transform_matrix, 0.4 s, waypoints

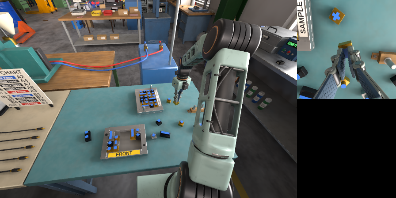R 559 -119 103, 0 -1 -100, 38 -93 1, 8. Base. Camera 0 129 702, 69 -6 -72, -8 -100 0
matrix: 0.927 0.376 0.001 0.559 0.376 -0.927 -0.008 -0.119 -0.002 0.008 -1.000 0.103; gripper: 0.008
base: 0.000 0.000 0.000

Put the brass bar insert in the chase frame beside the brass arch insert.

matrix: 0.769 0.639 -0.008 0.510 0.639 -0.769 -0.006 -0.014 -0.010 -0.001 -1.000 0.112; gripper: 0.000
